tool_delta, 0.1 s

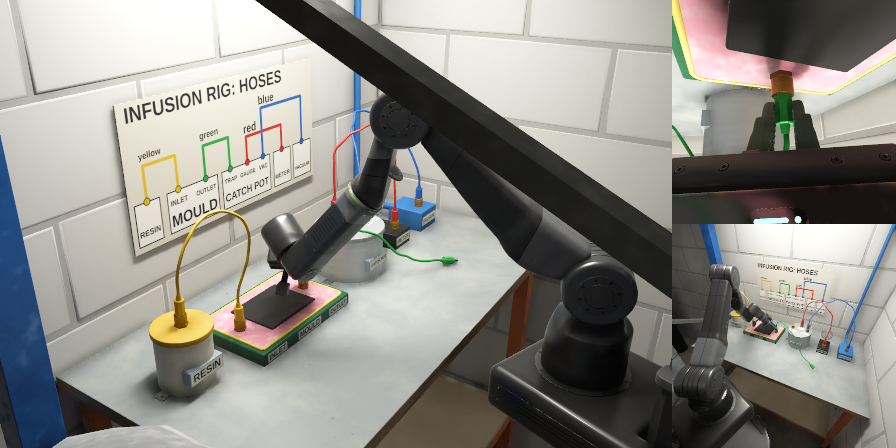R -82 704 1332, 11 71 70, -99 0 15, 17. Base. Camera 782, 0 40 92, 100 1 0

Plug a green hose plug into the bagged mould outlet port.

R500499499500500500518 B500500500
